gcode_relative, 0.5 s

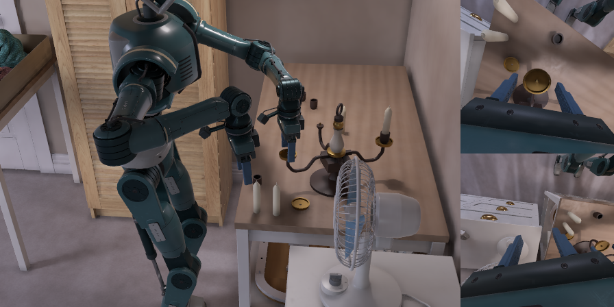R 316 -376 1082, 9 2 -100, -29 96 -1, 60. L 432 -95 969, 0 0 -100, -21 98 0, 76. Base. Camera 398 -1610 1940, -8 84 -54, 100 7 -3

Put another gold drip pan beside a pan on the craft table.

T2 G91 G1 X-0.3 Y-0.1 Z-10.9
